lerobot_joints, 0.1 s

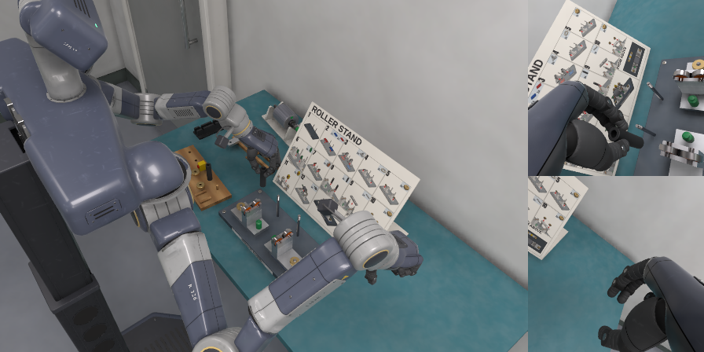R joints 97 70 -49 95 78 -94 -13, 370 -520 368, 0 0 -100, 100 0 0, 37, tips 15 21 124, 24 73 125, 6 73 125, -10 41 66, -22 39 60. L joints 20 49 -70 102 39 -78 17, 446 -43 214, 0 1 -100, -68 74 0, 9, tips 14 -35 124, 23 -57 125, 6 -60 125, -11 -43 56, -22 -42 51. Torso joints 735. Base. Camera -109 -775 1130, 42 56 -71, 79 -61 0
{"right_j1.pos": 96.5, "right_j2.pos": 69.6, "right_j3.pos": -49.1, "right_j4.pos": 94.9, "right_j5.pos": 78.0, "right_j6.pos": -94.1, "right_j7.pos": -13.5, "right_grip.pos": 39, "right_thumb_x.pos": 14.5, "right_thumb_y.pos": 20.8, "right_thumb_z.pos": 124.2, "right_index_x.pos": 23.7, "right_index_y.pos": 72.6, "right_index_z.pos": 125.4, "right_middle_x.pos": 6.0, "right_middle_y.pos": 72.9, "right_middle_z.pos": 124.9, "right_ring_x.pos": -9.9, "right_ring_y.pos": 40.6, "right_ring_z.pos": 65.7, "right_little_x.pos": -21.5, "right_little_y.pos": 39.0, "right_little_z.pos": 59.5, "left_j1.pos": 20.0, "left_j2.pos": 48.6, "left_j3.pos": -69.5, "left_j4.pos": 102.3, "left_j5.pos": 38.5, "left_j6.pos": -78.2, "left_j7.pos": 16.9, "left_grip.pos": 9, "left_thumb_x.pos": 14.4, "left_thumb_y.pos": -34.7, "left_thumb_z.pos": 124.2, "left_index_x.pos": 23.3, "left_index_y.pos": -57.3, "left_index_z.pos": 124.9, "left_middle_x.pos": 6.4, "left_middle_y.pos": -59.7, "left_middle_z.pos": 125.4, "left_ring_x.pos": -10.5, "left_ring_y.pos": -43.4, "left_ring_z.pos": 55.6, "left_little_x.pos": -22.0, "left_little_y.pos": -41.6, "left_little_z.pos": 51.2, "t1.pos": 734.6, "forward.pos": 0.0, "left.pos": 0.0, "turn_left.pos": 0.0}

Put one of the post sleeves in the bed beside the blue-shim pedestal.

{"right_j1.pos": 96.5, "right_j2.pos": 69.7, "right_j3.pos": -49.0, "right_j4.pos": 94.9, "right_j5.pos": 78.1, "right_j6.pos": -94.2, "right_j7.pos": -13.4, "right_grip.pos": 39, "right_thumb_x.pos": 14.7, "right_thumb_y.pos": 20.8, "right_thumb_z.pos": 124.3, "right_index_x.pos": 23.6, "right_index_y.pos": 73.1, "right_index_z.pos": 125.0, "right_middle_x.pos": 6.7, "right_middle_y.pos": 72.1, "right_middle_z.pos": 125.1, "right_ring_x.pos": -9.9, "right_ring_y.pos": 40.6, "right_ring_z.pos": 65.8, "right_little_x.pos": -21.3, "right_little_y.pos": 39.0, "right_little_z.pos": 59.6, "left_j1.pos": 9.6, "left_j2.pos": 52.5, "left_j3.pos": -67.4, "left_j4.pos": 93.7, "left_j5.pos": 37.7, "left_j6.pos": -74.6, "left_j7.pos": 19.9, "left_grip.pos": 0, "left_thumb_x.pos": 16.0, "left_thumb_y.pos": -50.7, "left_thumb_z.pos": 118.2, "left_index_x.pos": 21.9, "left_index_y.pos": -50.0, "left_index_z.pos": 122.2, "left_middle_x.pos": 5.9, "left_middle_y.pos": -50.8, "left_middle_z.pos": 121.3, "left_ring_x.pos": -10.8, "left_ring_y.pos": -43.7, "left_ring_z.pos": 55.3, "left_little_x.pos": -21.4, "left_little_y.pos": -41.1, "left_little_z.pos": 51.6, "t1.pos": 734.1, "forward.pos": -0.1, "left.pos": 0.0, "turn_left.pos": 0.0}
